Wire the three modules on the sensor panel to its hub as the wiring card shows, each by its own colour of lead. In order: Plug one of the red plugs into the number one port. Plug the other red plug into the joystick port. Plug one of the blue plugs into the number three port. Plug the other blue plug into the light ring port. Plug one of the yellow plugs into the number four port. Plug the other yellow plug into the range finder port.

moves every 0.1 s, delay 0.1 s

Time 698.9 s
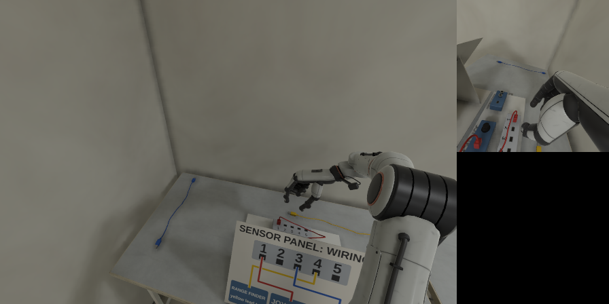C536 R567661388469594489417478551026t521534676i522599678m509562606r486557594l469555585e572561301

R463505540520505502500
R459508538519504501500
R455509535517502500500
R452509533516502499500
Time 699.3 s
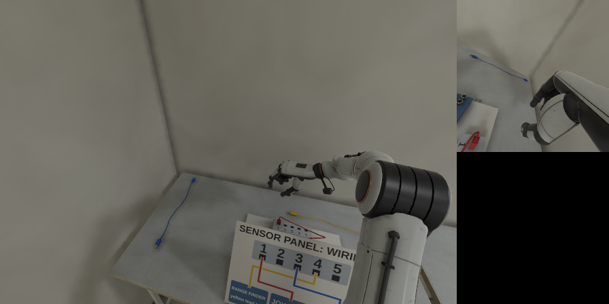C536 R551663407468593517420464548026t521534676i522599678m509562606r486557594l470555585e566561304

R451508530516502499500
R448508527516501498500
R447507525515500497500
R445506523514500496500
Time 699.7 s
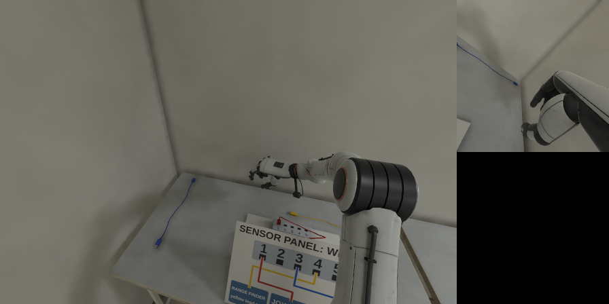C536 R532666420470589535420457541026t521534676i522599678m509562606r486557594l470555585e559562307

R445505522514500495500
R443505521515500495500
R443505519514500494500
R442506517514500493500
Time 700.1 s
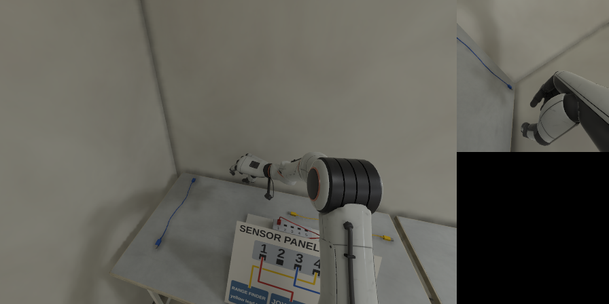C536 R509668431477582552416456532026t521534676i522599678m509562606r486557594l470555585e548564311

R440505517514500492500
R441506516513500491500
R440507515513501490500
R441508514513501490500
